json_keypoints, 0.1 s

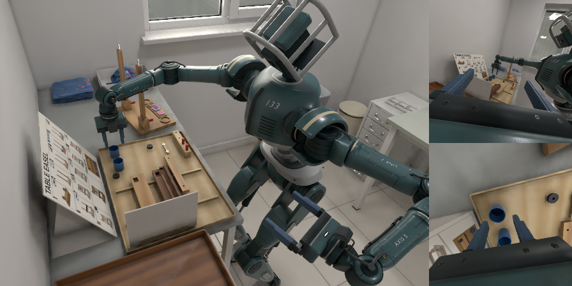R 569 -326 83, -1 0 -100, -100 3 1, 52. L 302 380 302, 35 -93 14, -94 -35 0, 110. Base. Camera 705 732 876, -39 -69 -61, -89 45 6
{"right": {"points": [569.5, -326.4, 202.9, 604.6, -327.1, 82.6, 532.5, -324.9, 83.2]}, "left": {"points": [260.4, 491.5, 286.1, 240.8, 357.4, 302.4, 362.7, 402.7, 302.5]}, "base": [0.0, 0.0, 0.000]}

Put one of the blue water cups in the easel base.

{"right": {"points": [573.1, -330.7, 194.9, 609.0, -331.5, 74.9, 536.9, -329.4, 74.9]}, "left": {"points": [260.0, 491.7, 286.1, 240.4, 357.6, 302.5, 362.3, 402.9, 302.6]}, "base": [0.0, 0.1, 0.000]}
